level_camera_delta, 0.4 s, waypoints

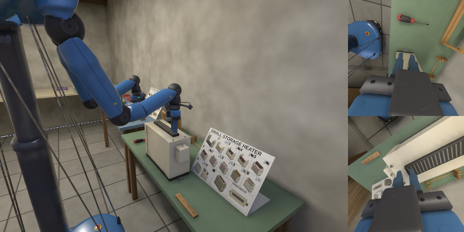R 3 405 957, 0 100 1, -23 -1 97, 21. L -252 398 1297, 9 99 8, 85 -12 52, 18. Base. Camera 708, 0 32 95, 100 0 0

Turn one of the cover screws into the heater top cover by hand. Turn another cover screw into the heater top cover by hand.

R494506454499477499500 L540510460490442500505 B500501500
